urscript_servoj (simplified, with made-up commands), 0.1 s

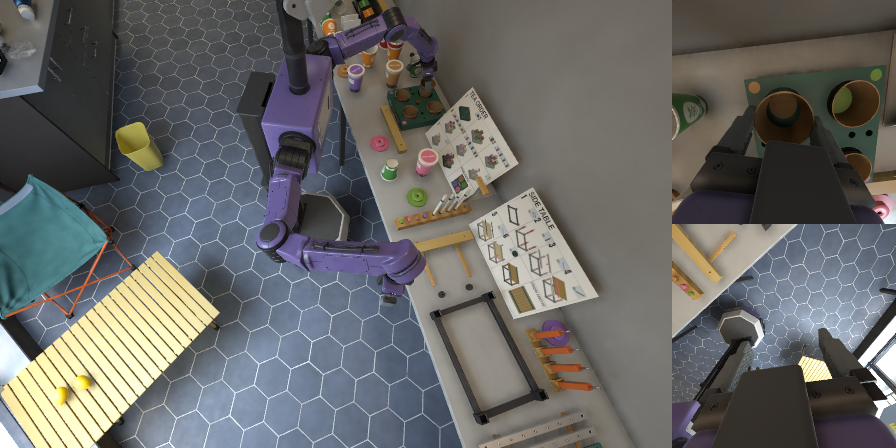R joints 169 80 33 82 -23 -148 58, 411 -574 432, 0 0 -100, 0 -100 0, 94. L joints 111 25 -28 66 53 -42 -45, 549 586 106, 26 5 -97, 13 -99 -2, 76. Torso joints 833. Base. Camera 306 -788 1264, -7 40 -91, 99 17 0
right: servoj([2.9454, 1.4038, 0.5840, 1.4341, -0.3955, -2.5916, 1.0108])
right: rq_move(0)
left: servoj([1.9339, 0.4354, -0.4926, 1.1481, 0.9164, -0.7352, -0.7810])
left: rq_move(48)
set_torso([0.833])
set_base([0.000, 0.000, 0.0000])

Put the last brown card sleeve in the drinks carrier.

left: servoj([1.8338, 0.4495, -0.4616, 1.0791, 0.9608, -0.7155, -0.8084])
left: rq_move(58)
set_base([0.000, 0.000, -0.0001])
